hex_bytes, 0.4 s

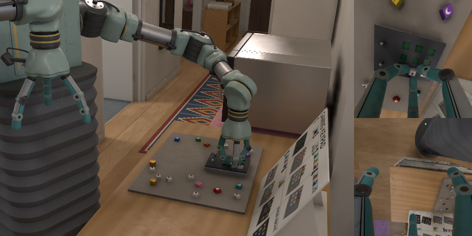R -263 371 893, 0 100 0, 65 0 76, 142, tips 0 -82 147, 71 41 147, -71 41 147. L 198 647 1211, 0 100 0, 88 0 47, 19, tips 0 18 146, 15 -8 146, -15 -8 146. Base. Camera 690, 1 38 92, 100 -4 0

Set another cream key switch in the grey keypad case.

8008008008008008000008008008008008008008008008007F77EE795800800800CDE8008308088247EB7FA7E57EA7FD800800800
